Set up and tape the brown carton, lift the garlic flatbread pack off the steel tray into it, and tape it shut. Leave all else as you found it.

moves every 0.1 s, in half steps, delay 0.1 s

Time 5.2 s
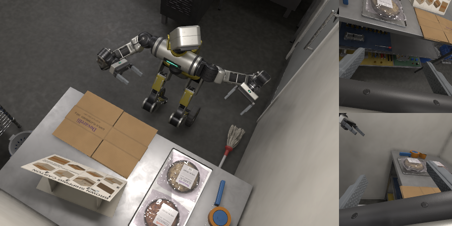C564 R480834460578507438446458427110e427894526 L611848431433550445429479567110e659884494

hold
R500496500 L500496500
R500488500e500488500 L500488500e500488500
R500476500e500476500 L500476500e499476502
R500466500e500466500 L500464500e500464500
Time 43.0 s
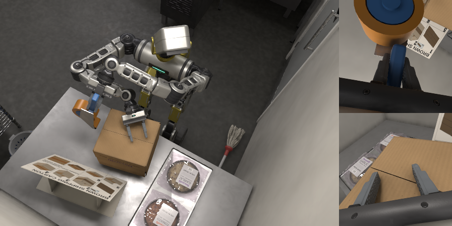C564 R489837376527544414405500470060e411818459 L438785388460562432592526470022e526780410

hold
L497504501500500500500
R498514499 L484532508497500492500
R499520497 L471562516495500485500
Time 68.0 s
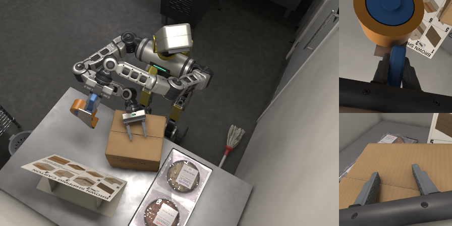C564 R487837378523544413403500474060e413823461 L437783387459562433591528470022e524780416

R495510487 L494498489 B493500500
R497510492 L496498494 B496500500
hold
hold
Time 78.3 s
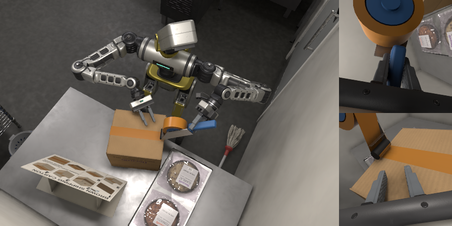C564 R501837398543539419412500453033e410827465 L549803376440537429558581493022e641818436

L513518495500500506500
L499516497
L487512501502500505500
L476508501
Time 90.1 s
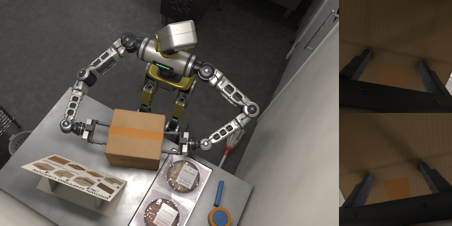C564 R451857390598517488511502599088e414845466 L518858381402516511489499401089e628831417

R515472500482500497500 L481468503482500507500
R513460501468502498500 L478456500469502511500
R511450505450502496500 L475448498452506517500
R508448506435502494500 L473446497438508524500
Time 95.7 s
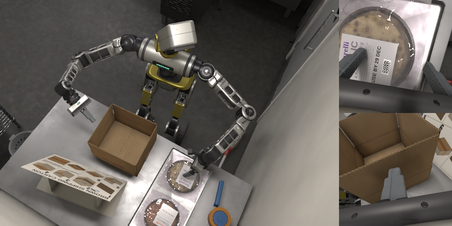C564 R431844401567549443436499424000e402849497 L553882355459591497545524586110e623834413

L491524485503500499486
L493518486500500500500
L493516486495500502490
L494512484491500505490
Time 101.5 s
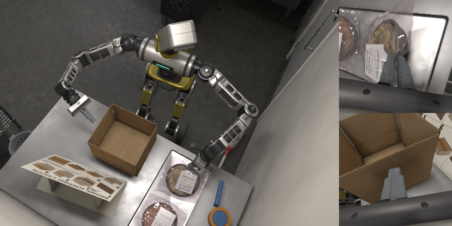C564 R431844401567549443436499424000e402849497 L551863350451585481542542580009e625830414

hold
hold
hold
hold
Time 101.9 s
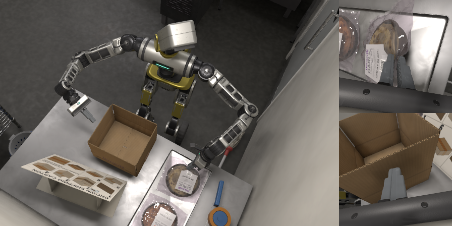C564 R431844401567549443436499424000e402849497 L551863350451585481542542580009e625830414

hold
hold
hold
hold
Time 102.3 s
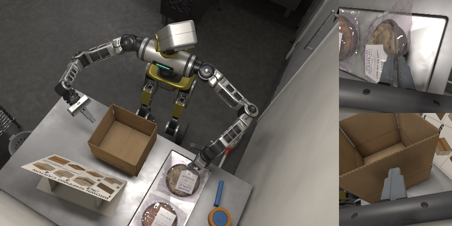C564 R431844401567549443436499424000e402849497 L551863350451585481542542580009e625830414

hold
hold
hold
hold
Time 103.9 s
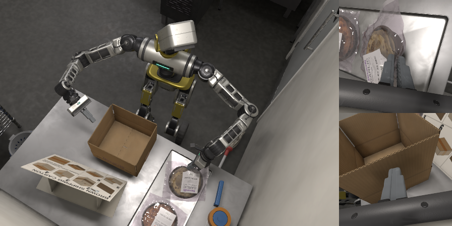C564 R431844401567549443436499424000e402849497 L551863350451585482542542580007e625830414

hold
hold
hold
hold
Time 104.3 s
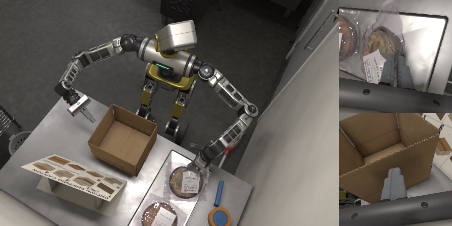C564 R431844401567549443436499424000e402849497 L551863350451585482542542580007e625830414

hold
hold
hold
hold
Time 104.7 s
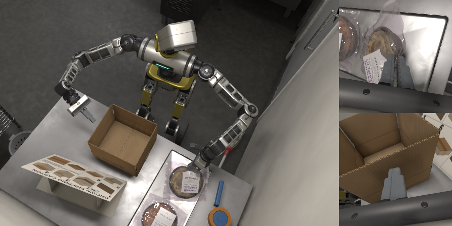C564 R431844401567549443436499424000e402849497 L551863350451585482542542580007e625830414

L508520512497500501500
L514542523495500502500
L514550528495500502500
L513548525
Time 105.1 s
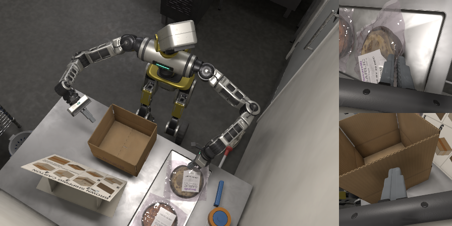C564 R431844401567549443436499424000e402849497 L553869354450584480542544579007e628831417

L514546523497498501500
L513544521
L510538517500500500500
L507532514505500498517
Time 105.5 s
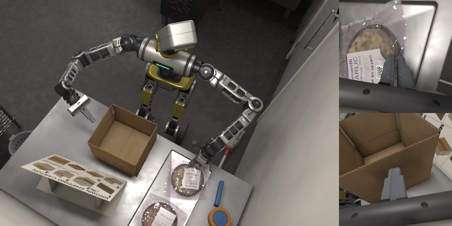C564 R431844401567549443436499424000e402849497 L555879359449583478541546579007e632830422

L505522509508500497500
L503512503509500495526
L499504497511500494500
L495498491514500493527
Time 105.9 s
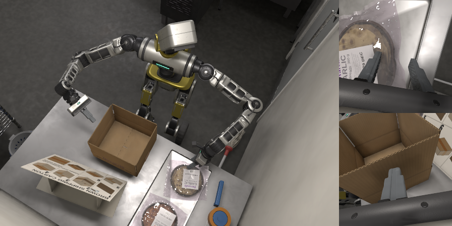C564 R431844401567549443436499424000e402849497 L556883360451586483543540581052e632831422

L494494489515500491500
L495488487512498492515
L496470490509498493500
L495452491509500495508
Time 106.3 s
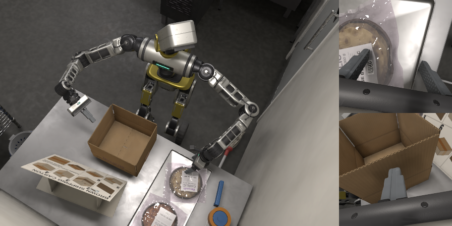C564 R431844401567549443436499424000e402849497 L555881358456590492544530585093e627833417

L495434491505500498500
L495424491503500499509
L495418491503500499500
L495424491503500499500
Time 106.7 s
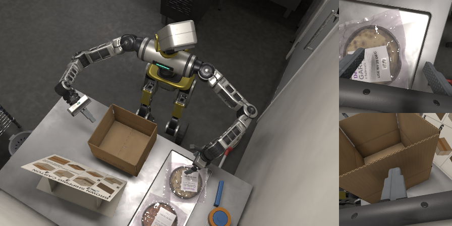C564 R431844401567549443436499424000e402849497 L554865356458591495545526586110e624831413

L498454495503500499500
hold
hold
hold
L499530493500490500500
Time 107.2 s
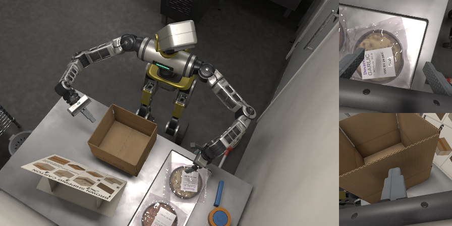C564 R431844401567549443436499424000e402849497 L553857355458591496545524586110e621829410

L497558488500480500500
L497570488500476500500
L497568486500474500500e506510507
L497568486500474500500e506508507
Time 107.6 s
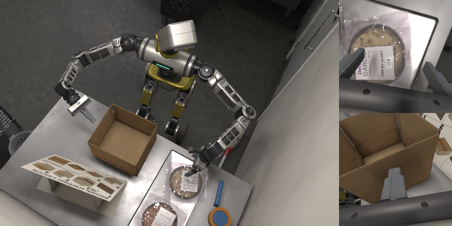C564 R431844401567549443436499424000e402849497 L553867353459591491534524591110e622832411

L495564485500476500500
L495554485502482501500
L496540483502490501500
L497526481503496499500
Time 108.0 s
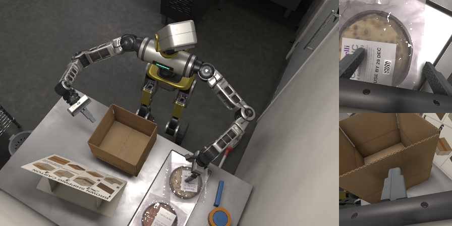C564 R431844401567549443436499424000e402849497 L552881350461591485518523596110e621835411

L497520481
L498518480503500497500
R501502498 L498518480505500498488
L499516482502500501500
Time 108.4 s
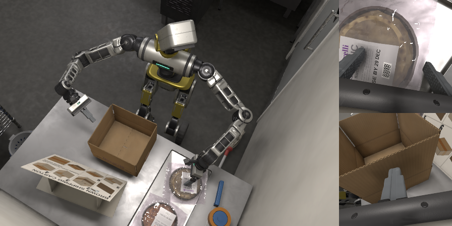C564 R431844402567548443436499424000e402849497 L551884346461591485516523596109e618836409

L500514485497500501490
L499512487494500500490
L499512487494498500490
L500510485494498500490
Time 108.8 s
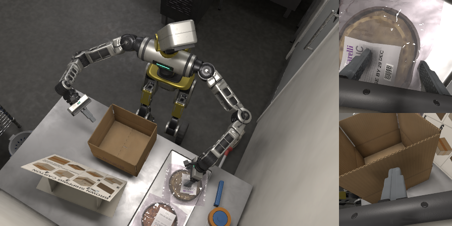C564 R431844402567548443436499424000e402849497 L551885343460590481516527595089e618837409

L500510485492500499490
L500510485488500502490
L499508487486498503490
L499506487483498504490
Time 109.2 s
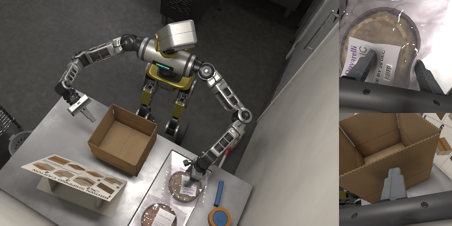C564 R431844402567548443436499424000e402849497 L550885340459587473516535592074e619837410

L500506485480500502490
L500504485480500502490
L500504489479498504490
L500504489477498503490
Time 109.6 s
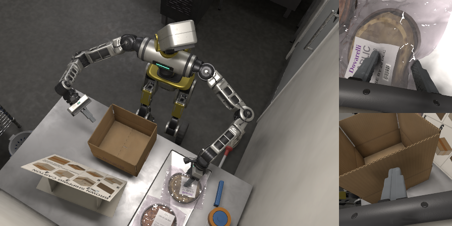C564 R431844402567548443436499424000e402849497 L550885338457581461514549586062e622837413

L500502489477498503490
L499504491481498503490
L500504496486500503490
L501504498488500502490
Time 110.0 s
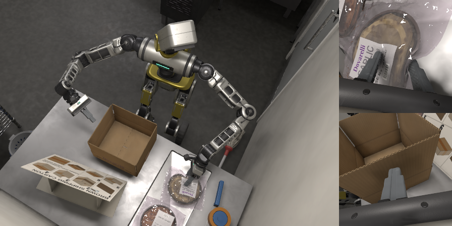C564 R431844402567548443436499424000e402849497 L550884337456573448512562577052e625837416

L501502498490500502490
L501502498493500501490
L502502501497498501490
L502492501500498500490
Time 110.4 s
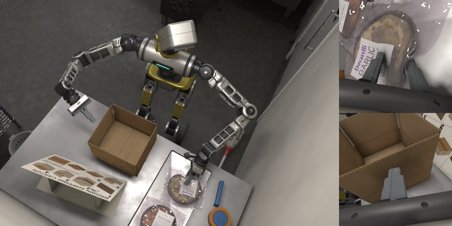C564 R431844401567549443436499424000e402849497 L550884337454569444512567573044e627837417

L502482501503500499490
L501468503507500499490
L502454505512500498490
L501444507517500496490
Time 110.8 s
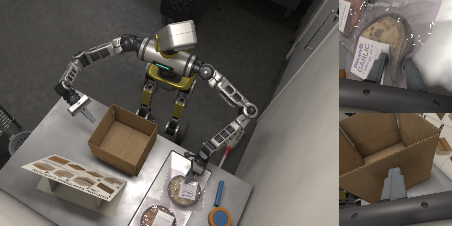C564 R431844401567549443436499424000e402849497 L550881338455571446512565575035e627836417

L503436508523500497490
L503428508529500497490
L503430508530500495490
L500452506519500497490
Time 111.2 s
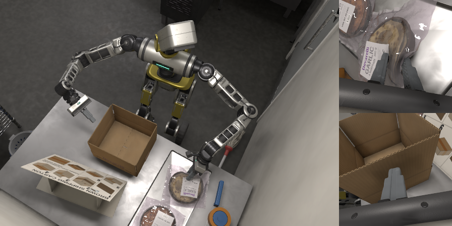C564 R431844401567549443436499424000e402849497 L551868340457581460514549586027e624833414

L497482503505500498490
L500496500498500499490
L500496500497500501490
L500496500497500501490
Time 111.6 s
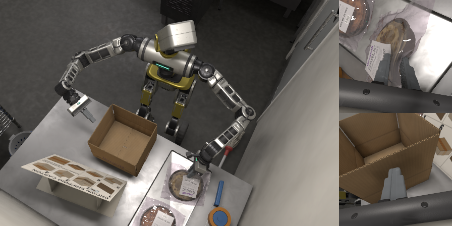C564 R431844401567549443436499424000e402849497 L551863341459585468515541590020e621831410

L500496500497500501491
L500498500497500501491
L500488500500500500492
L499446491504500500492
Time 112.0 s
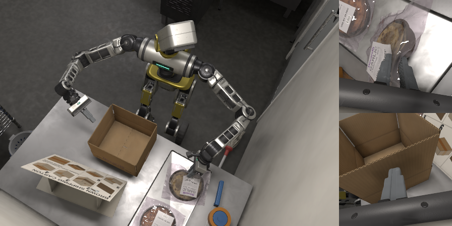C564 R431844401567549443436499424000e402849497 L551863341459585467515542590016e621831411

L495402485507498499492
L487386490507492499493
L473390502506484500493
L453394515504468502493
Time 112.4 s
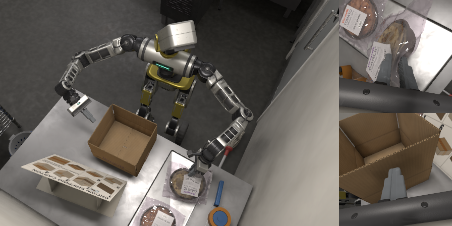C564 R431844401567549443436499424000e402849497 L549846339460587471513537592015e615827405

L436398527502454501500
L426398536502448501500e431440469
L426400536502448501500e422432474
L426400536501448503500e419412486
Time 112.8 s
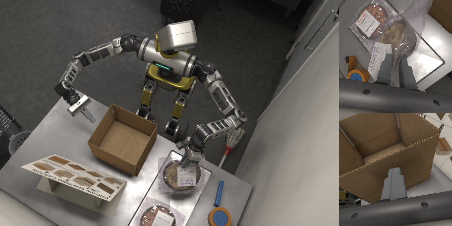C564 R431844401567549443436499424000e402849497 L537823344470588463483534593015e602816398

L425402538501448503500e421394502
L426406541502452501500e420380520
L425416544501458503500e421386534
L423436548502466505500e425406540
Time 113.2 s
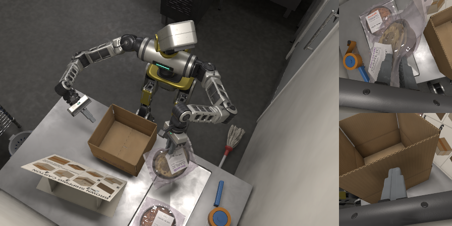C564 R431844401567549443436499424000e402849497 L520802352485589456449531580015e584794398

L419454553506476507500e426432536
L417474558508488508500e432454532
L415490562508496508500e441470527
L415498564508500508500e441484521
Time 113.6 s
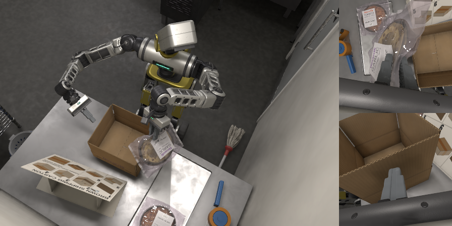C564 R431844401567549443436499424000e402849497 L502792364490590458434525570015e567778406

L412500565508502508500e438490519
L413500563507500509500e436494523
L415500564509500510500e435496527
L417500563510502508500e436500529
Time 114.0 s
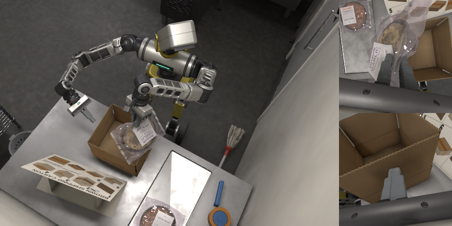C564 R431844401567549443436499424000e402849497 L483792378484592464432516571015e554775410

L424506557508500508500e442502525
L444520541509500510500e466510508
L466536525509500510500e494518489
L489552506509502510500e518524468
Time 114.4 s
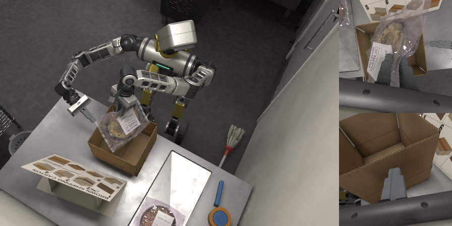C564 R431844401567548443436499424000e402849497 L466794390478593471431506572015e542776415

L502562496508502508500
L508570492507500505500
L506576490505498504500
L507578488501494503500
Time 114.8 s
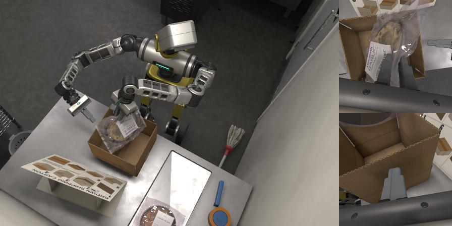C564 R431844401567549443436499424000e402849497 L465808390472593477432498573015e547783407

L509578489500488500500
L508572490499480497500e503534482
L506568490499470497500e494528489
L504564491499466497500
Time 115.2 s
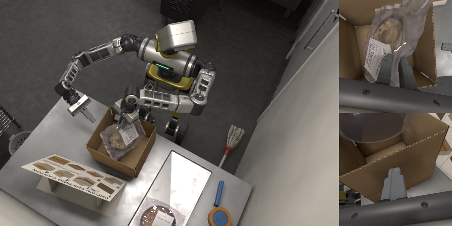C564 R431844401567549443436499424000e402849497 L467826387474593475425497566015e551791401

L503562493497466497500
L504566495497472497500
L504568495498480499500
L501570498500490500500
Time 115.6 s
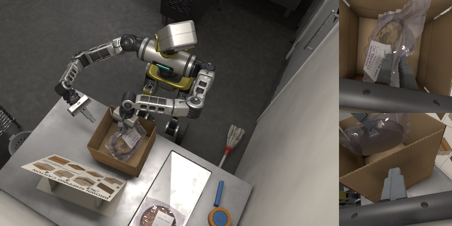C564 R431844401567549443436499424000e402849497 L467841386483593468411499546014e549796400

L495572502
L482572507499500502500
L470568514501500503500
L467566516502500505500
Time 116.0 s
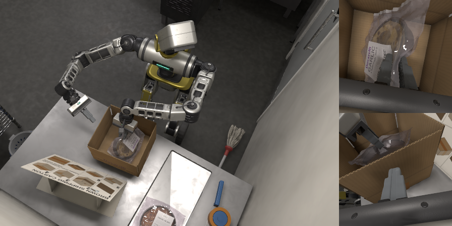C564 R431844401567549443436499424000e402849497 L465857386483593468409498542014e547803399

L470566514503500508500
L476564510503500508500
L484558506504500506500
L487550505504500506500
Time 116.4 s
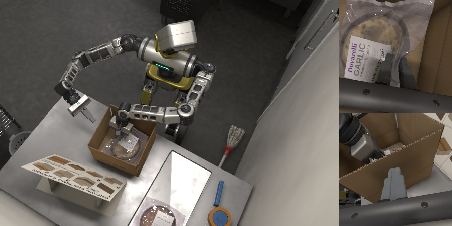C564 R431844401567549443436499424000e402849497 L458871389479593470410493542014e542811399

L490544502504500506515
L496530500
L501520498502500501532
hold
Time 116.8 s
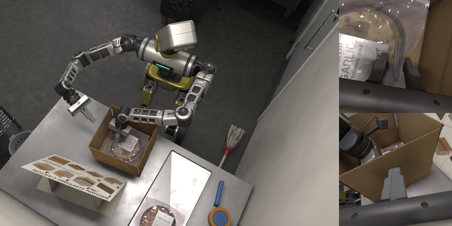C564 R431844401567549443436499424000e402849497 L456879390476593471410489542032e540817399

hold
hold
L503510499502498501527
hold
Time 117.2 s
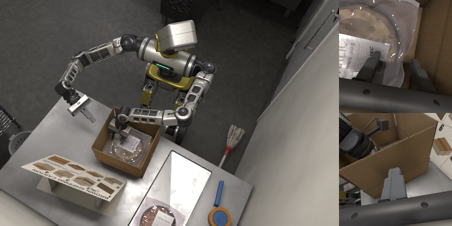C564 R431844401567549443436499424000e402849497 L456880390475593472410489542056e540817399

hold
hold
hold
hold
R506492496502498501500 L505486498
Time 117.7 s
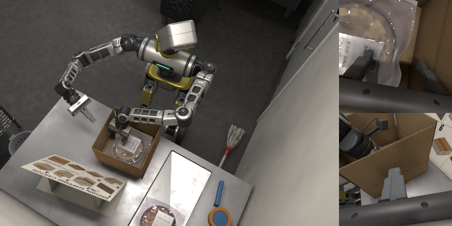C564 R431844401567549443436499424000e402849497 L456880390475592471410488542080e540817399

R509484493505498504500 L505456498501500498500
R512480492506498507500 L505428498501500498500
R514480493504498506500 L503408499499500497500
R513480495504498506500 L503396499497500492500
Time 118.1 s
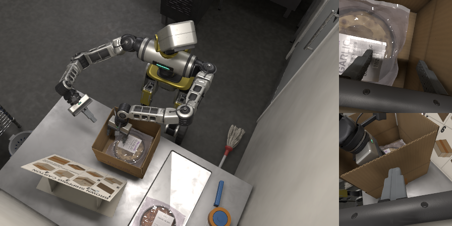C564 R434840400566552446437499422000e402847493 L457868390476593471410490542083e541812399

R513480495504498506500 L501388503496500490492
R511480494504498506500 L492384508493500486500
R511482494506498507500 L483386510493500482489
R511482494506498507500 L480394511491502481500
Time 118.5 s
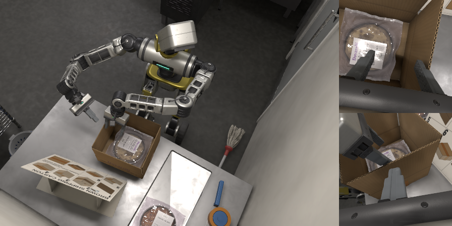C564 R436836399564557449438499421000e402844488 L456843391485593467409500542067e538799404

R513482495505498504500 L491406507489506485484
R514482493505498504500 L522440494490518498500
R511484494504498506500 L552476480491532511500
R509488493 L573498470490542518484
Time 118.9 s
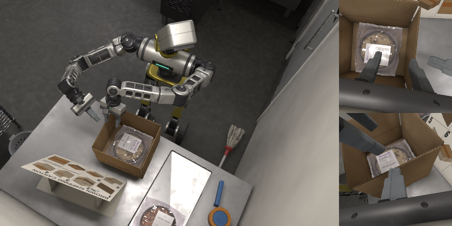C564 R439832398562562452439500421000e403840483 L457826391487591462414509551051e533790412

L585508468491548522500
L593512470492552525482e669536443
R500500500 L600514468491554527500
L605514468491556527491
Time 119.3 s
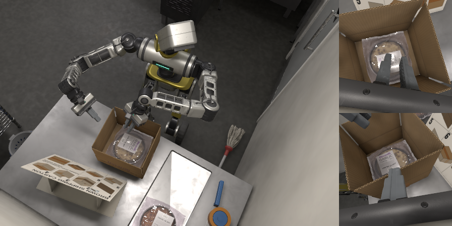C564 R440831397562563453440499420000e403839482 L476828384457584465438501578017e566794397

L606514469491558527500
R500500500 L606512471491558527495
L606510471491556527500
Re501500498 L591508473490548524500e594566546
